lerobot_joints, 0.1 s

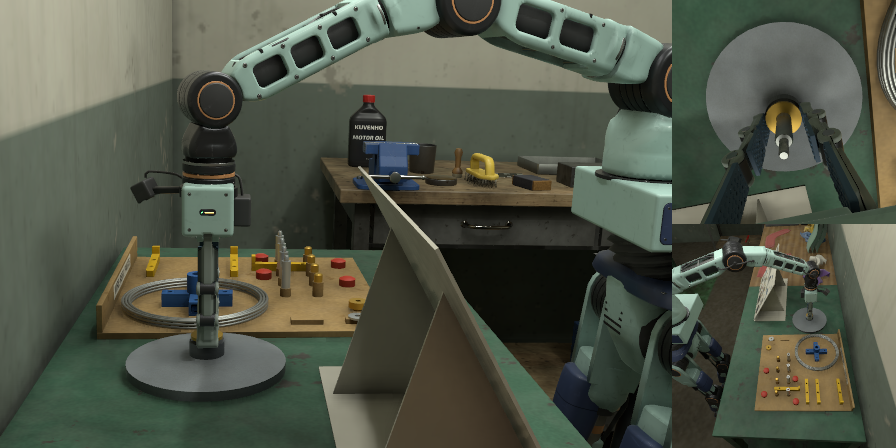R joints -15 70 2 47 -2 63 15, 682 181 912, 0 0 -100, 2 -100 0, 39. Torso joints 455. Base. Camera 640 1147 1249, -12 -97 -21, -99 11 4
{"j1.pos": -14.6, "j2.pos": 69.8, "j3.pos": 2.1, "j4.pos": 47.4, "j5.pos": -2.2, "j6.pos": 62.6, "j7.pos": 15.2, "grip.pos": 28, "t1.pos": 454.6, "forward.pos": 0.0, "left.pos": 0.0, "turn_left.pos": 0.0}

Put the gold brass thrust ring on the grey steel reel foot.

{"j1.pos": -14.6, "j2.pos": 69.9, "j3.pos": 2.1, "j4.pos": 47.5, "j5.pos": -2.2, "j6.pos": 62.5, "j7.pos": 15.2, "grip.pos": 39, "t1.pos": 454.5, "forward.pos": -0.1, "left.pos": -0.1, "turn_left.pos": 0.0}
